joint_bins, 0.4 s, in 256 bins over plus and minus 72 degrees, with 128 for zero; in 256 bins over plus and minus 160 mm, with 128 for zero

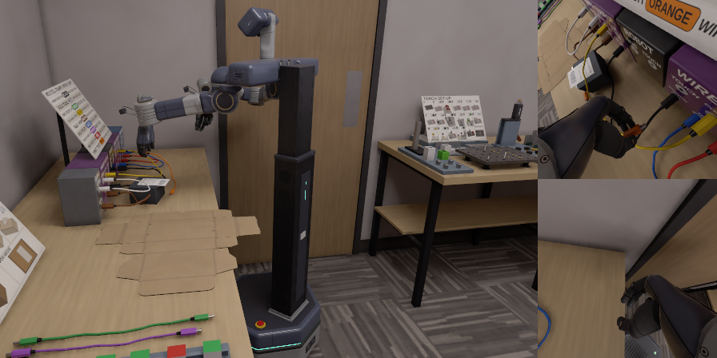R joints 27 75 -77 88 54 -104 129, 539 -119 180, 8 39 -92, 32 -88 -34, 24, tips 14 27 125, 24 66 125, 7 66 125, -10 40 66, -21 39 60. L joints 35 80 -88 70 75 -99 164, 557 232 124, 29 -31 -91, 56 -71 42, 10, tips 15 -32 124, 23 -57 125, 6 -58 125, -10 -43 56, -22 -42 51. Torso joints 650. Base. Camera -892 1422 667, 50 -79 -35, -84 -54 2

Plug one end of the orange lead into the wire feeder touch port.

128 128 128 128 128 128 128 65 128 128 128 128 128 128 128 128 128 128 128 128 128 128 128 125 130 127 109 128 132 121 1 128 128 128 128 128 128 128 128 128 128 128 128 128 128 128 128 128 128 128
